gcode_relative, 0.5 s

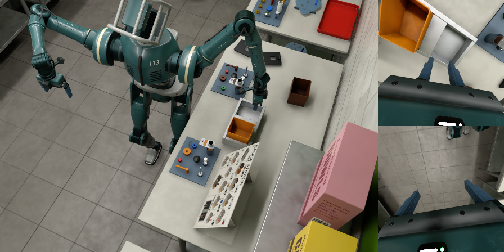R 338 -341 384, 0 0 -100, 0 100 0, 110. L 8 542 175, 0 -1 -100, -99 -17 0, 36. Base. Camera 1078 537 1679, -49 -16 -86, -29 96 -2

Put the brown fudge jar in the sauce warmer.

T2 G91 G1 X-53.1 Y42.0 Z-2.4 A0.2 B-0.1 C19.1 S36.4
